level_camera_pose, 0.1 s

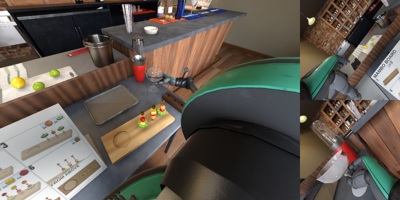R 46 444 567, -91 14 -39, -39 0 92, 6, tips 15 36 124, 23 57 126, 6 57 124, -9 40 60, -21 40 54. L -514 54 -146, -31 93 18, 41 31 -86, 96, tips 15 12 123, 21 -106 124, 4 -106 125, -13 -107 122, -28 -104 102. Base. Head -43 46. Camera 508, 2 74 67, 100 -3 0
R512611392409514461461500592006t500500500i500500500m500500500r500500500l500500500 L371513213469593518541531414096t500500500i500500500m500500500r500500500l500500500 B500500500 E500500

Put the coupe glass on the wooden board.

R512611392409514461461500592009t500498500i500502500m500502500r500500502l501500501
